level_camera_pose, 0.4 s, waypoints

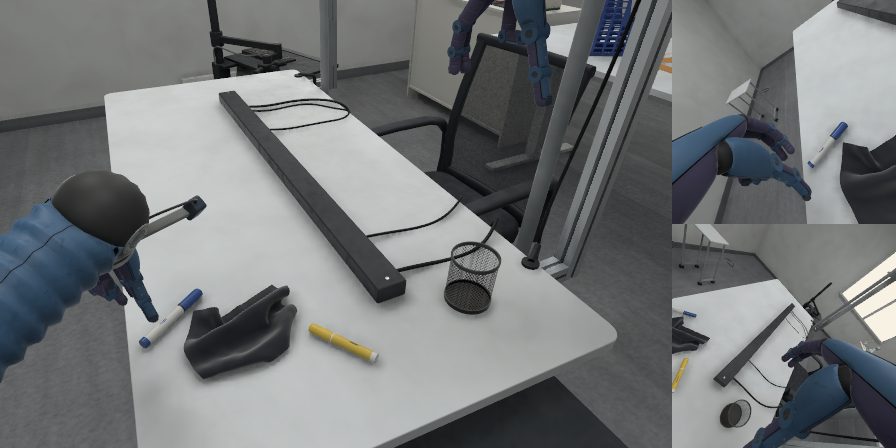R 189 173 543, 0 100 0, -44 0 90, 116, tips 15 -27 139, 24 111 142, 6 111 142, -8 31 71. L -279 463 470, 9 99 8, 77 -1 -64, 46, tips 15 -10 144, 24 -71 142, 6 -71 142, -8 -31 71. Camera 589, 0 57 82, 100 0 0
R547543386500600500456500590116t500500500i500500500m500500500r500500500 L430616368509599508577499436046t500500500i500500500m500500500r500500500

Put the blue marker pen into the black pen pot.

R548542386500600500456500590116 L426633378510599513587498451044t499498500m501500500r500500499
